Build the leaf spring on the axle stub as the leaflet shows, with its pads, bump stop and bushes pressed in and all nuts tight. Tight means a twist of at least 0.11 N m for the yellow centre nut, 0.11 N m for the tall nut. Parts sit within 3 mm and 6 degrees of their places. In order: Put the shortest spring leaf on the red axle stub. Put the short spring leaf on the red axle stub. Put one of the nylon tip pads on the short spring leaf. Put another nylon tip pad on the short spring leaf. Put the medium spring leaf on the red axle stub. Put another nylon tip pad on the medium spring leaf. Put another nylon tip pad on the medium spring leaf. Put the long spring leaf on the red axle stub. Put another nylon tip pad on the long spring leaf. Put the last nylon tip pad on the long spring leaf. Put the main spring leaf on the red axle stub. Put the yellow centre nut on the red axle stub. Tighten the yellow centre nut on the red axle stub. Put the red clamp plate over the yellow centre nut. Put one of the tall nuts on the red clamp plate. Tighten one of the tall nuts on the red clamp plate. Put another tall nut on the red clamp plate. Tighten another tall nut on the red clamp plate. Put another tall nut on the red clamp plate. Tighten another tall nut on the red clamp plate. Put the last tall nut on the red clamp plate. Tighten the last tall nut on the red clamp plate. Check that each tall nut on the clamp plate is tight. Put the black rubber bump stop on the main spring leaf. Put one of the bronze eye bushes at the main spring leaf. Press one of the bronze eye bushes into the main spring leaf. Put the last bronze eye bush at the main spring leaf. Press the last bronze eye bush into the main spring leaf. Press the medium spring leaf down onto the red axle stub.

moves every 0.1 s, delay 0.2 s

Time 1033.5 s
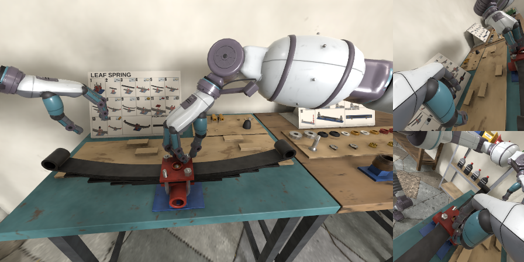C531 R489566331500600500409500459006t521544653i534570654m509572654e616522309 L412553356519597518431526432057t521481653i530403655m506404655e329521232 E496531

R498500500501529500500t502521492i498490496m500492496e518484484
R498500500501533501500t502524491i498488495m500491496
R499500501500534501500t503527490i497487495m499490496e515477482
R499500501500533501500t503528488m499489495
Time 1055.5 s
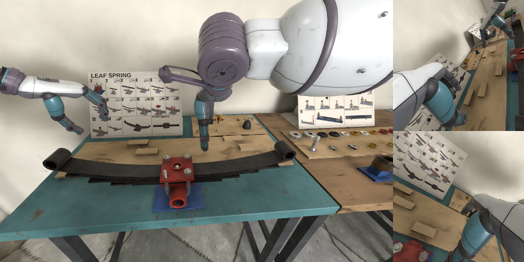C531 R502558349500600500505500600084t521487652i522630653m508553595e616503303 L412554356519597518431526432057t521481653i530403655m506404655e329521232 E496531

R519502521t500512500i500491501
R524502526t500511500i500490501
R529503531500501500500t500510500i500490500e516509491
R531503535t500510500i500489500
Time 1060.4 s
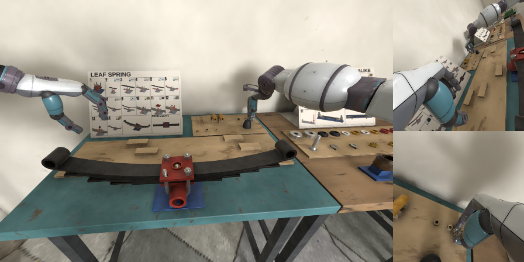C531 R570588436500600500512500599004t521542654i523578655m509554593e620528307 L412553356519596518431526432057t521481653i530403655m506404655e329521232 E496531

Rm500500496
Rm500500496
hold
Rm500501497
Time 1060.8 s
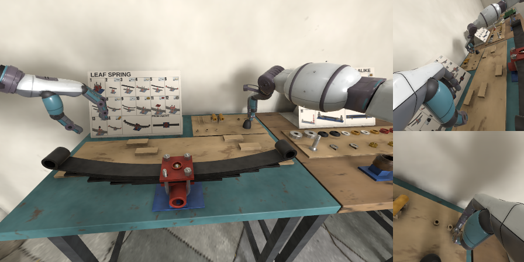C531 R570588436500600500512500599002t522542653i524576655m509554588e620528307 L412553356519597518431526432057t521481653i530403655m506404655e329521232 E496531

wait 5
Rt500502500i500498500
Rt500501500i500499500
Rt500499500i500501500
hold
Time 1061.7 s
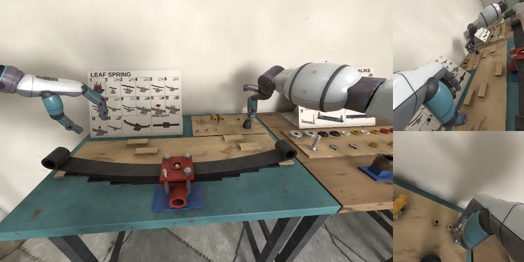C531 R570588436500600500512500599003t521542653i524576655m509555585e620528307 L412553356519597518431526432057t521481653i530403655m506404655e329521232 E496531

Rt500499500i500502500
Rt500499500
Rt500497500i499504500
Ri499504500
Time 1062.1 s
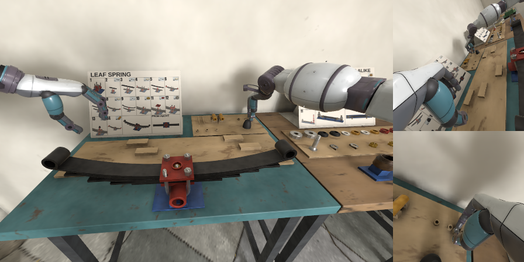C531 R570588436500600500512500599005t521540653i524577655m509555585e620528307 L412553356519597518431526432057t521481653i530403655m506404655e329521232 E496531

Ri499504500
Ri500503500
hold
hold
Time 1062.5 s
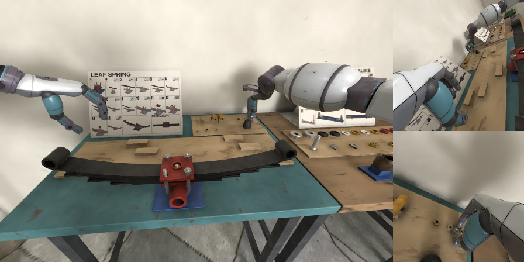C531 R570588436500600500512500599010t521538653i523581655m509555585e620528307 L412553356519597518431526432057t521481653i530403655m506404655e329521232 E496531

R500500501500504500500
R499501501500510500500
R498502500500515500500e491494506
R498503500500517500500i500499500
R498503500500513499500
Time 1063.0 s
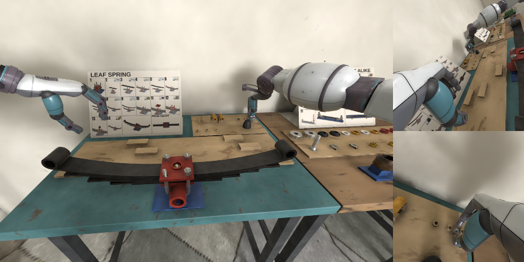C531 R570588437499600500518500598010t521538653i523582654m509555585e619528308 L412553356519597518431526432057t521481653i530403655m506404655e329521232 E496531

hold
Rt501500500
Ri500499500
R501503500500500500500
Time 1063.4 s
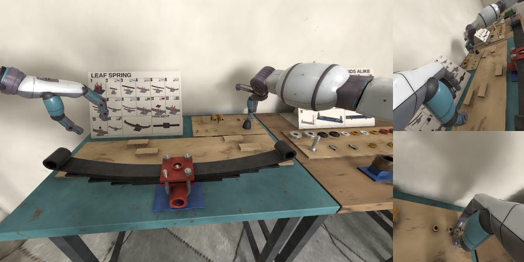C531 R569589437500600500535500594010t521538653i524582655m509555585e616527310 L412554356519596518431526432057t521481653i530403655m506404655e329521232 E496531

Ri499499500
Ri499499500
Rt500503500i500498500m500499508
Rt500504500i500496500
Rm500500506
Rt500505500i501496500
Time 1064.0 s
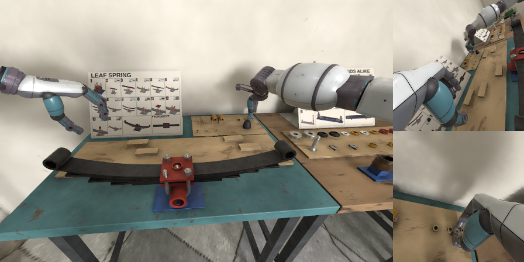C531 R569589437500600501535500594009t521538653i523581655m509554587e616527310 L412553356519596518431526432057t521481653i530403655m506404655e329521232 E496531

Rt500504500i501495500
Rt500501500i500499500
Rt500504499i500496499m500500499
Rt500506498i500495498m500499496
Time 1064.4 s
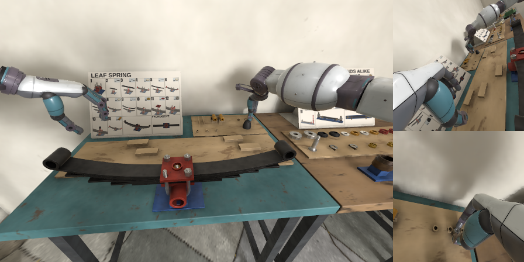C531 R569588437500600501536500593004t522541654i524578655m509554593e616527310 L412553356519596518431526432057t521481653i530403655m506404655e329521232 E496531

hold
Rt501506498i501494499m500500496
R500503501m500500496
hold
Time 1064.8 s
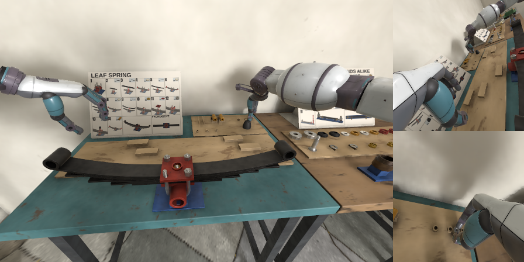C531 R569589437500600501535500593002t521542653i524576654m509554590e616527310 L412553356519596518431526432057t521481653i530403655m506404655e329521232 E496531

Rt501506499m500500496
hold
Rm500500496
R500502500
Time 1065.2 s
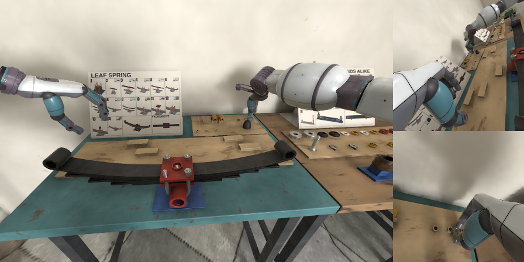C531 R569589437500600501536499593002t521542653i524575655m509554585e616527310 L412553356519596518431526432057t521481653i530403655m506404655e329521232 E496531

R500500500499500500500m500501498
R500497500
R500494500t501505499i501496499
R500492500t501503499i500498499m500500501
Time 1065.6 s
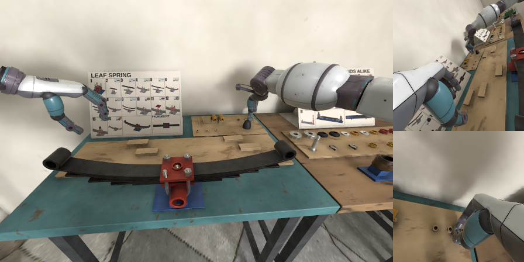C531 R569588437500600500536500593002t521542653i524576655m509554582e616527310 L412553356519596518431526432057t521481653i530403655m506404655e329521232 E496531

R500491500m500500502
R500491500m500500503
R499490500
R499492500
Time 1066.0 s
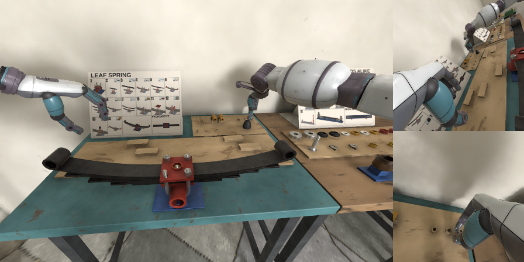C531 R570586437500600500536500593003t522542653i524577655m509555582e616526310 L412553356519597518431526432057t521481653i530403655m506404655e329521232 E496531

hold
hold
hold
R499494500500499500500e500495499
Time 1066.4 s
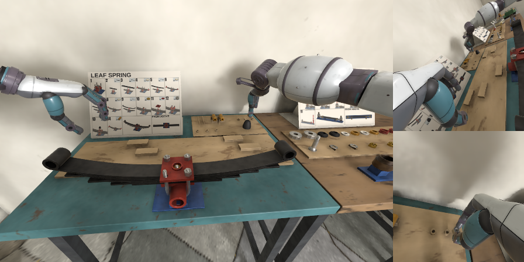C531 R569582437500600500536500593003t522543653i524577655m509555584e616525309 L412553356519596518431526432057t521481653i530403655m506404655e329521232 E496531

R498488499500497500500
R497481498500496500500
R497479497500495500500
R494479494500492500500
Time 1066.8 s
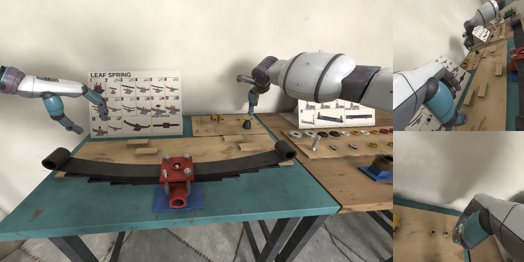C531 R569579436500600500533500594003t522543653i524577655m509555584e616523309 L412553356519597518431526432057t521481653i530403655m506404655e329521232 E496531

R491483490500489500500e508491494
R489487487500486500500
R488489485500484500500
R487490484500483501500
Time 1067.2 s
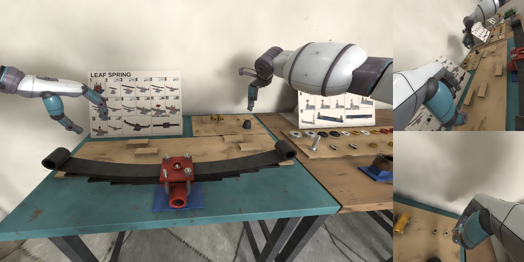C531 R566571433500600500520500598003t522543653i524577655m509555584e618520307 L412553356519597518431526432057t521481653i530403655m506404655e329521232 E496531

R487492484499482501500t500504499i501496499m500500501
R487492483499482501500i501495499m500499500
R487490483500482501500t500505499m500500499
R487491483500482501500i500494499m500500498e509499493
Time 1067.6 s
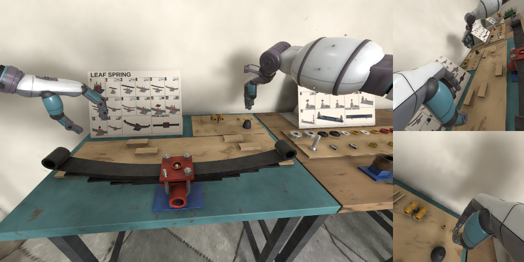C531 R560567426500600500495500600002t522543653i524577655m509555585e623520303 L412553356519596518431526432057t521481653i530403655m506404655e329521232 E496531

R485491482499482500500m500501497
R486491483499482500500t501506499
R486492483499482501500
R486492484499482501500
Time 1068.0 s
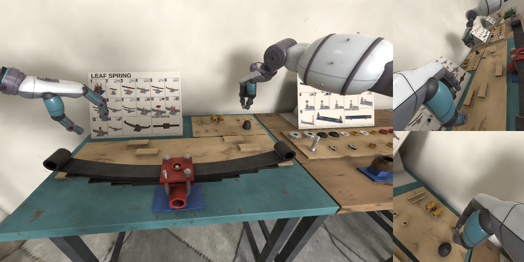C531 R554564419501600500469500595002t521542653i524576655m509555582e626521301 L412554356519596518431526432057t521481653i530403655m506404655e329521232 E496531

R486492483499482501500
R486492483499482501500
R486491483499482501500e501499499
R486493484499482500500
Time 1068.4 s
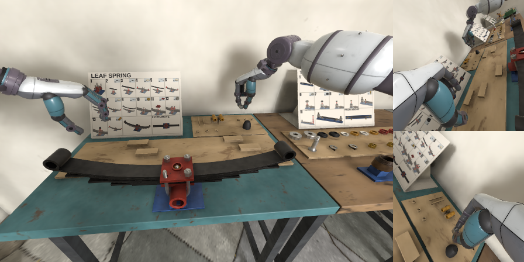C531 R548560412500600500446500584002t522543654i524576655m509555581e628523299 L412554356519597518431526432057t521481653i530403655m506404655e329521232 E496531

R486493484500482500500
R484495482499482500500
R484496481499482500500
R483498480499482501500
